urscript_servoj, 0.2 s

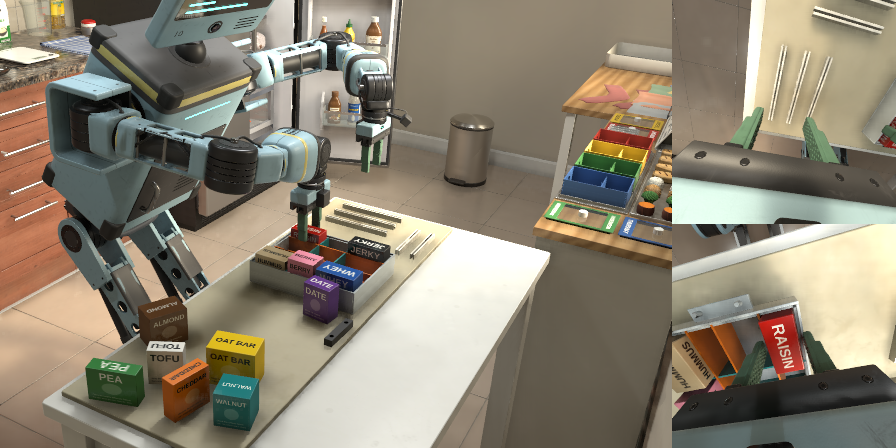R joints 116 3 -100 96 -94 80 94, 412 69 79, 0 1 -100, 0 100 1, 52. L joints 139 70 -110 119 -85 85 -133, 434 351 168, 0 0 -100, -1 -100 0, 56. Torso joints 381. Base. Camera 1202 -1352 876, -41 81 -43, 88 47 5
servoj([2.0283, 0.0438, -1.7469, 1.6738, -1.6395, 1.3894, 1.6416]) # right
rq_move(134) # right
servoj([2.4179, 1.2261, -1.9274, 2.0721, -1.4850, 1.4862, -2.3280]) # left
rq_move(125) # left
set_torso([0.381])
set_base([0.000, 0.000, 0.0000])

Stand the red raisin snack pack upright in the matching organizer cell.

rq_move(130) # right
